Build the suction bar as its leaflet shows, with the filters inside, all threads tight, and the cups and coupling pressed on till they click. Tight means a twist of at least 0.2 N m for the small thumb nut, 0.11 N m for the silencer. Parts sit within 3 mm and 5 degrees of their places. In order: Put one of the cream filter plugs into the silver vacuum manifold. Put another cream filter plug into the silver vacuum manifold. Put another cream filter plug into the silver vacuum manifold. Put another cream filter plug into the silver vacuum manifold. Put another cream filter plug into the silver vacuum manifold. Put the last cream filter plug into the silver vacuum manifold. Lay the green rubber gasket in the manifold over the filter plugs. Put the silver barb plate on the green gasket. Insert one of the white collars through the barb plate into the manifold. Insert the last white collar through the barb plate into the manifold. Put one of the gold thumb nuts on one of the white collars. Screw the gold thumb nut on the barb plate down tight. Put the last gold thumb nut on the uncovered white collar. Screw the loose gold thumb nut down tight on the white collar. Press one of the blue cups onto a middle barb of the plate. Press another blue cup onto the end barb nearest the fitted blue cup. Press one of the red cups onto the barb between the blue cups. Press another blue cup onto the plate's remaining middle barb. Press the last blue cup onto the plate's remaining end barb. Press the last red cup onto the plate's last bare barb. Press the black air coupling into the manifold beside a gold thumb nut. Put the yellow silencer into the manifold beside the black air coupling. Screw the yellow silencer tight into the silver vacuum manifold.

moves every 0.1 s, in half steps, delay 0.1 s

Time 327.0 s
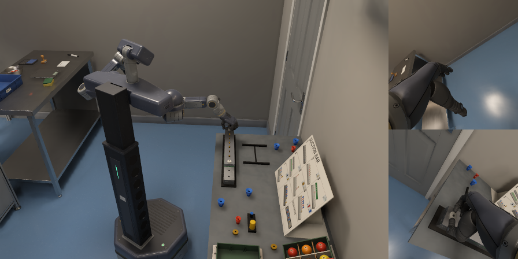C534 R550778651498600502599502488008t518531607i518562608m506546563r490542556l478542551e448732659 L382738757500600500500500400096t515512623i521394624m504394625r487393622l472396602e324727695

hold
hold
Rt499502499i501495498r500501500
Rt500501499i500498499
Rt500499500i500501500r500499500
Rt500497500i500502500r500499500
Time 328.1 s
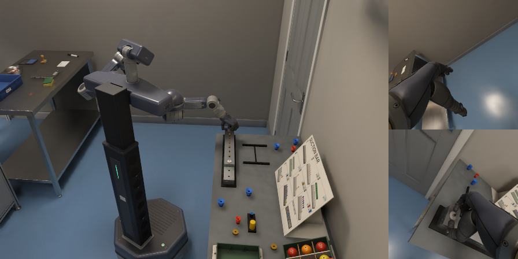C534 R550779651498600502599502488018t517524607i517569608m507545565r490542558l479540552e447732659 L382738757500600500500500400096t515512623i521394624m504394625r487393622l472396602e324727695

Rm500500506l500499506
R500498497m500499505
R500486497m500499504r500500502
R500472497l500500502
R500466497
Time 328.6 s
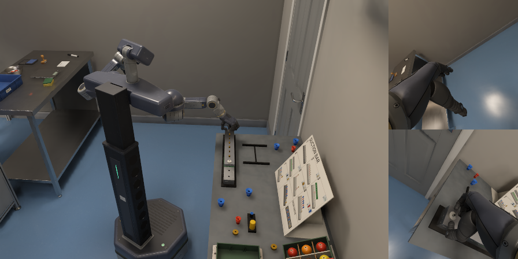C534 R549776651498600502599502488019t517523607i517571607m506544573r490541565l478539559e448731660 L382738757500600500500500400096t515512623i521394624m504394625r487393622l472396602e324727695

R500468497e502478509
R502480496
hold
hold
hold
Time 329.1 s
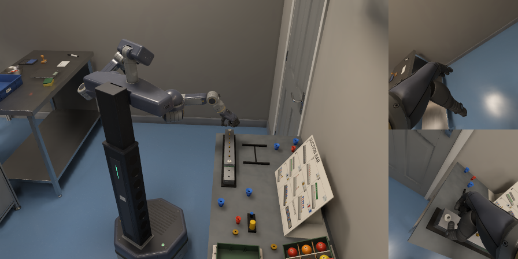C534 R550771651498600502599502488020t517523607i517571607m506544574r490540566l478539560e448728661 L382738757500600500500500400096t515512623i521394624m504394625r487393622l472396602e324727695

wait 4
Rt500500501i500501502m500500501
Rt501495508i500508511m499501512
Rt501483516i501521517m498509532
R500500497t500471515i505529513m499538546
Rt500471507i505522505m501559537
Rt499482501i506510501m502546518
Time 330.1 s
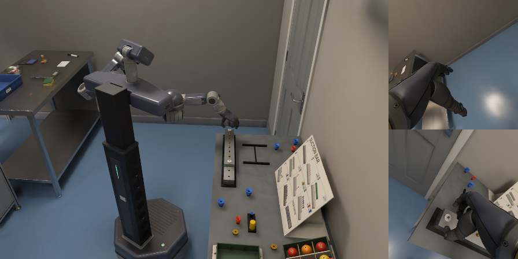C534 R550771651498600502599502488066t517500624i519598625m504565617r490540566l478539560e448728661 L382738757500600500500500400096t515512623i521394624m504394625r487393622l472396602e324727695

Rt498492499i503505499m502527502
Rm500511499
hold
R505496488t500508501i500488501m500489500
R510486469500502500500t500511501i500484501m500488500
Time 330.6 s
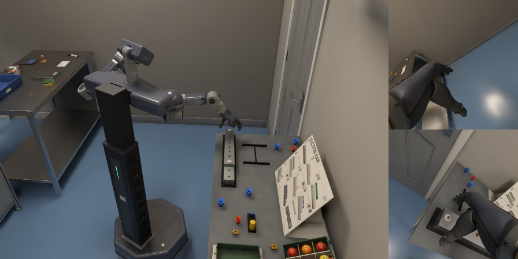C534 R550771651498600502599502488096t515488623i523605624m506606625r490540566l478539560e449728661 L382738757500600500500500400096t515512623i521394624m504394625r487393622l472396602e324727695

R519480443500504500500t500514501i500486501m500488500
R528482420500506500500t500512500i500488500m500488500
R533488404500508500500t500512500i500488500m500488500
R536494396500508500500t500513500i500489500m500488500e579494511
R536498396500508500500t500512500i500490500m500488500e589496504
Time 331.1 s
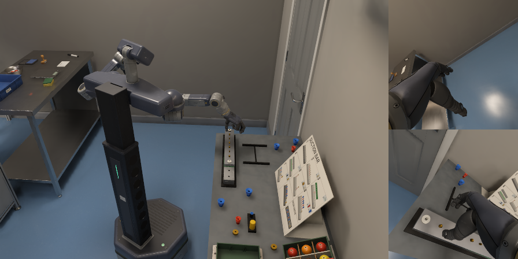C534 R556767632499600502598502483060t515508624i523581625m506584625r490540566l478539560e465726664 L382738757500600500500500400096t515512623i521394624m504394625r487393622l472396602e324727695

R536500396500508500500t500510500i500495500m500495500e595502496
R535502395499508498500t500503500i500496500m500495500e596506488
R535504395499510498500t500502500e598502481
R532506394500510500500i500498500
R528504396502508499500t500507499i500496499m500496499r500500498l501501498
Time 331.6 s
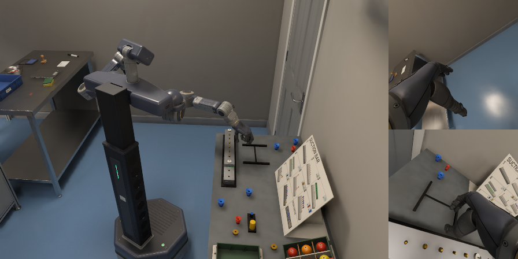C534 R566768603499600502597502475040t515519624i523573625m506574625r490540566l478539560e492727660 L382738757501600500500500400096t515512623i521394624m504394625r487393622l472396602e324727695

R521504394499508498500t500502500i500499500m500499500r500500501l501500500
R508504391499508498500i500501500r500500501
R494504391500508500500e580502446
R483502393500508500500m500501500e573500444
R477502395499508498500e565504440
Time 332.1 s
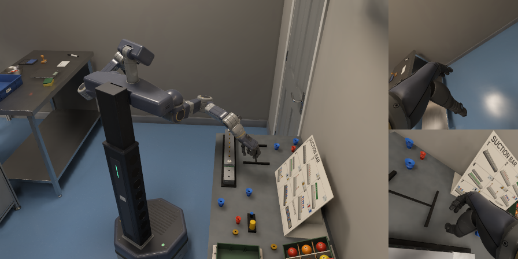C534 R569769574499600502595502468037t515521624i523573625m506573625r490540566l479539560e516728646 L382738757500600500500500400096t515512623i521394624m504394625r487393622l472396602e324727695

R471504395499510498500e561506433
R471506395500510500500e560506423
R471506395500508500500e556504419
R470506393499508498500e549504414
R470506396499508498500e541504408
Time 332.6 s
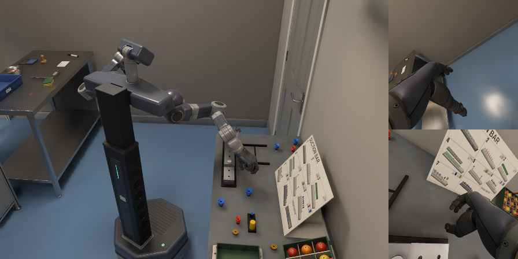C534 R561770545500600501592501460037t515521624i523573625m506573625r490540566l479539560e532730624 L382738757500600500500500400096t515512623i521394624m504394625r487393622l472396602e324727695

R470506396500508500500e536502407
R470506396500508500500e529502405
R470508396499508498500e522500406
R470510396499510498500e513500406
R470510396500510500500e505500403
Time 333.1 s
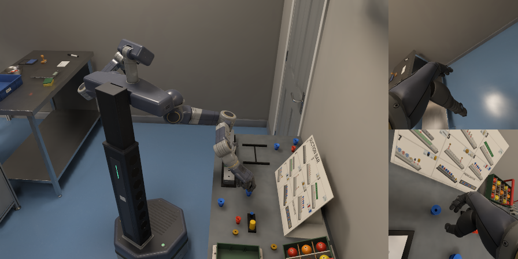C534 R553772517500600501588500453037t515521624i523573625m506573625r490540566l479539560e539730596 L382738757500600500500500400096t515512623i521394624m504394625r487393622l472396602e324727695

R470510396498508501500e499498405
R470510396497508500500e492496406
R470510396499508498500e485496407
R471510398499508498500e478496408
R471514400499508498500e473496415
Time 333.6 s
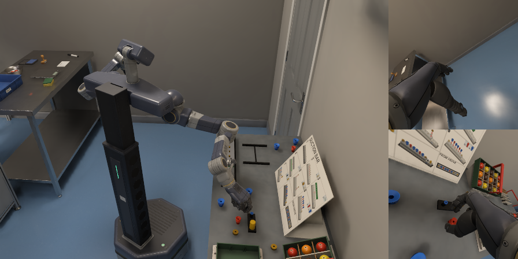C534 R545776488500600501584501446037t515521624i523573625m506573625r490540566l479539560e536729569 L382738757500600500500500400096t515512623i521394624m504394625r487393622l472396602e324727695

R476518415497508500500e473496430
R481522439497506500500
R490520464
R495510486499502498500
hold
